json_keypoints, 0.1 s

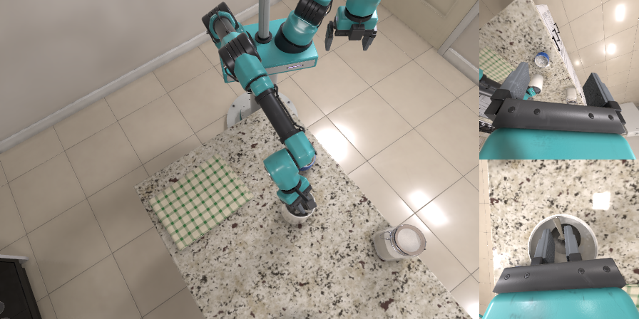R 893 -70 120, 50 35 -79, 57 -82 0, 20. L 518 114 408, 0 0 -100, 22 98 0, 94. Camera 1076 -259 1072, -37 2 -93, 18 98 -6
{"right": {"points": [833.1, -111.2, 214.9, 881.7, -53.0, 119.7, 904.5, -86.2, 119.6]}, "left": {"points": [517.7, 114.2, 528.1, 530.3, 169.8, 408.1, 505.5, 58.5, 408.1]}}

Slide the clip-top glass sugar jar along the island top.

{"right": {"points": [830.6, -112.9, 220.8, 879.2, -54.8, 125.6, 902.1, -87.9, 125.6]}, "left": {"points": [518.1, 114.5, 527.6, 530.7, 170.1, 407.6, 505.9, 58.8, 407.6]}}
